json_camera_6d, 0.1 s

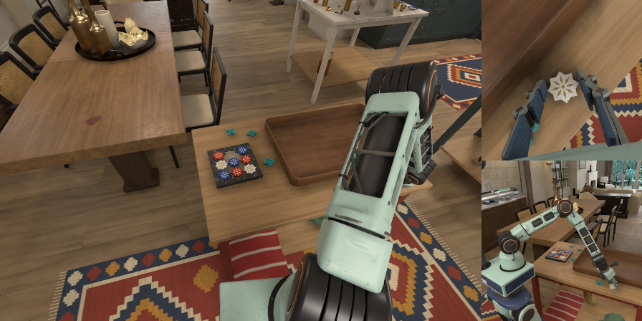R 550 81 888, 19 20 96, 94 26 -24, 53. Base. Camera 762, 0 -65 -76
{"arm": {"position": [0.550, 0.081, 0.888], "rotation": [0.296, -0.945, 0.139, 0.936, 0.258, -0.241], "gripper": 0.053}, "base": [0.000, 0.000, 0.000]}

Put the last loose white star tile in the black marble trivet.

{"arm": {"position": [0.549, 0.068, 0.872], "rotation": [0.282, -0.949, 0.142, 0.942, 0.245, -0.231], "gripper": 0.043}, "base": [0.000, 0.000, 0.000]}
